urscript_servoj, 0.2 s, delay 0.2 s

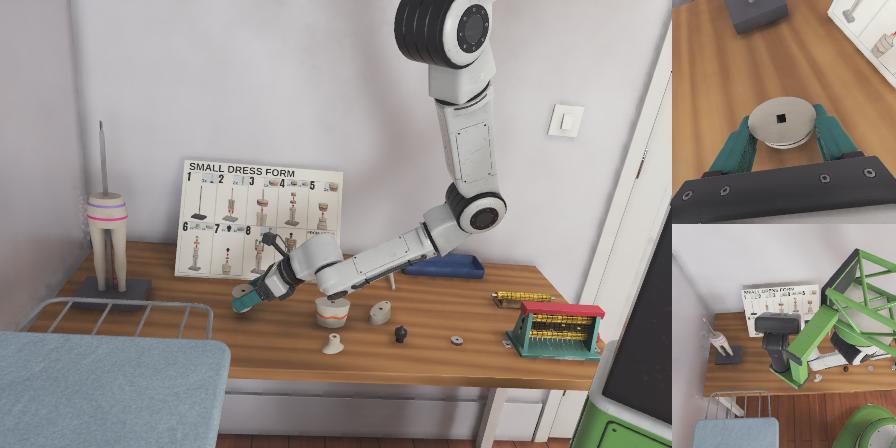R joints -71 -37 30 89 -24 -11 -128, 707 -15 44, 70 31 -64, 40 -91 0, 64. Torso joints 570. Base. Camera -2 776 683, 48 -79 -38, -82 -56 10
servoj([-1.2391, -0.6497, 0.5301, 1.5493, -0.4231, -0.1910, -2.2391])
rq_move(82)
set_torso([0.570])
set_base([0.000, 0.000, 0.0000])

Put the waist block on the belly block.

servoj([-1.3122, -0.6801, 0.5700, 1.8522, -0.3459, -0.5788, -2.1898])
rq_move(109)
